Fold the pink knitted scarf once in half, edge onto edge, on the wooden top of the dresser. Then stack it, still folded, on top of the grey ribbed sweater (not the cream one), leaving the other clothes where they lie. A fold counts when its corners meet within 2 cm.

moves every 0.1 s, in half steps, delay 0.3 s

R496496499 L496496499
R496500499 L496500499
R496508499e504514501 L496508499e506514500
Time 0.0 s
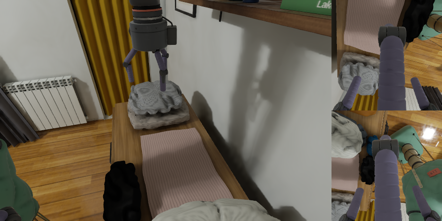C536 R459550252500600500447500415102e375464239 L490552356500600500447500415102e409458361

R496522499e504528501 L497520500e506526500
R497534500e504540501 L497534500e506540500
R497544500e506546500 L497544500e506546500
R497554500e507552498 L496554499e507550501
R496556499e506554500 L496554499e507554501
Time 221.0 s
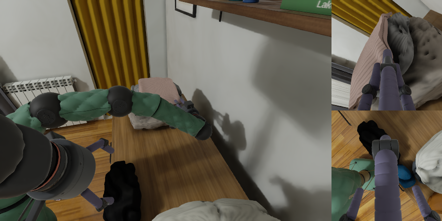C536 R462582305510588546599486505102e374509250 L514624436467506594583550526023e460573366

L496498502500500500494
L496498502500500500494
hold
hold
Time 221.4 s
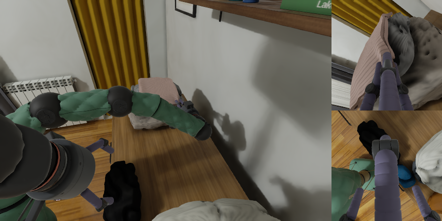C536 R462582304510588546599486505102e374509250 L514624436467505594583550526013e460573366

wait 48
L497494494
L497494489
L498494485
L499496483
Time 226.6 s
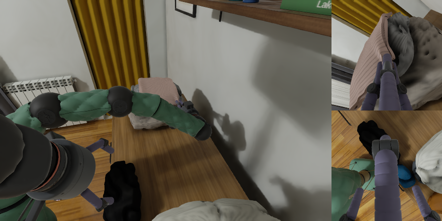C536 R462582305510588546599486505102e374509250 L514624436467505594583550526007e460574366

L499494483
L501494484
L499494489
hold
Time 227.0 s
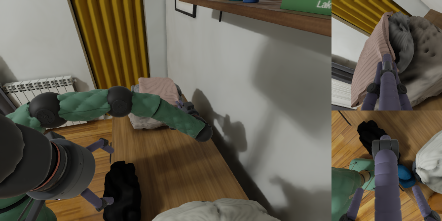C536 R462582305510588546599486505102e374509250 L514624434467505594583550526007e460573365

hold
hold
L496498499500500500529
hold
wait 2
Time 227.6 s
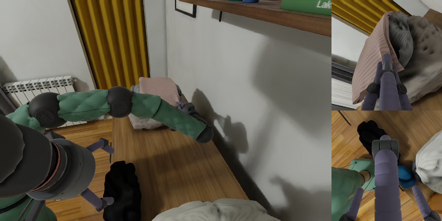C536 R462582305510588546599486505102e374509250 L514624432467505594583550526007e460573364

hold
hold
hold
L499496499
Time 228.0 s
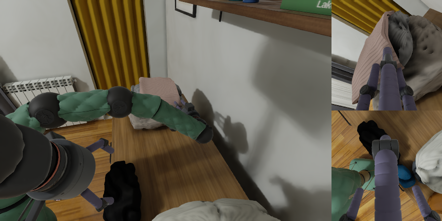C536 R462582305510588546599486505102e374509250 L514624432467505594582550526036e460573364

hold
L498496493500500500503
L502498483
L504498474500500500506
L507498469
L507496466500500500505
